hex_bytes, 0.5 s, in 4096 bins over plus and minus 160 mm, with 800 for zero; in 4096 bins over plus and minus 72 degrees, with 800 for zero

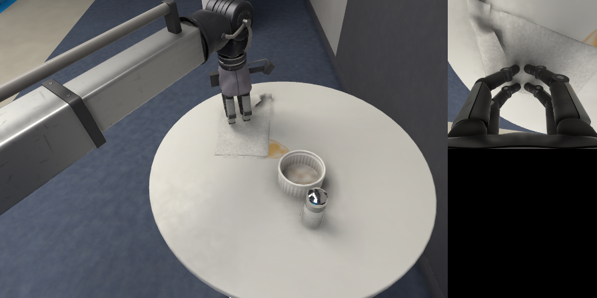R -14 477 545, -1 100 3, 19 3 -98, 6, tips 18 -11 146, 18 11 146, -18 10 146, -18 -11 146. Camera 492, -7 74 67, 100 10 0

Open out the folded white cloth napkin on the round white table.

8027A880B800800800BCB80073C7FE8008E37F88008E67FF80075F7F6
